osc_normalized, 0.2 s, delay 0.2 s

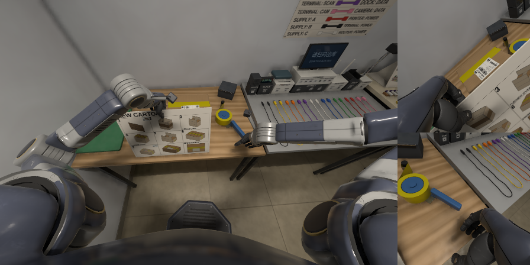R 450 -188 891, 5 47 -88, 58 -73 -36, 46, tips 15 16 124, 21 77 125, 4 78 125, -13 78 122, -28 80 110. L 484 185 1043, -1 0 -100, -100 1 1, 0, tips 16 -36 123, 22 -49 125, 4 -47 123, -13 -47 121, -27 -49 108. Base. Head 3 56. Camera 103 4 1480, 56 3 -83, 6 -100 0

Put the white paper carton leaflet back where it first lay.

[0.000, 0.000, 0.000, 0.000, 0.000, 0.000, 0.04, 0.000, 0.000, 0.000, 0.000, 0.000, 0.000, 0.000, 0.000, 0.000, 0.000, 0.000, 0.000, 0.000, 0.000, 0.000, 0.156, 0.010, -0.076, -0.003, 0.041, -0.001, 1.00, 0.000, 0.000, 0.000, -0.001, 0.009, 0.002, 0.000, 0.000, 0.000, 0.011, 0.032, -0.016, 0.000, 0.000, 0.000, 0.000, 0.000, 0.000, 0.000, 0.000]
